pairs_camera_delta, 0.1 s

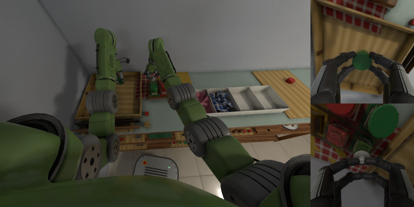R -25 -204 775, -13 36 92, -82 48 -30, 8, tips 18 -12 130, 18 12 130, -18 6 127, -18 -6 128. L -236 -163 696, -1 55 83, 30 80 -52, 30, tips 19 23 146, 18 -23 146, -18 -24 146, -18 23 146. Base. Head 9 57. Camera 663, 0 -54 -84

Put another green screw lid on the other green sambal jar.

R: position x=-1 y=+5 z=+9 rotation rx=+0.2 ry=+0.0 rz=+0.0 grip=-8 thumb thumb_x=+0 thumb_y=+8 thumb_z=-5 index index_x=+0 index_y=-12 index_z=-7 middle middle_x=+0 middle_y=-6 middle_z=-3 ring ring_x=+0 ring_y=+6 ring_z=-4 | L: position x=+0 y=+0 z=+0 rotation rx=+0.0 ry=+0.0 rz=+0.0 grip=-15 thumb thumb_x=-1 thumb_y=-9 thumb_z=-3 index index_x=+3 index_y=+11 index_z=-4 middle middle_x=+3 middle_y=+11 middle_z=-3 ring ring_x=+3 ring_y=-11 ring_z=-3 | base forward=+0 left=+0 turn_left=+0.0 | head pan=+0.1 tilt=+0.0
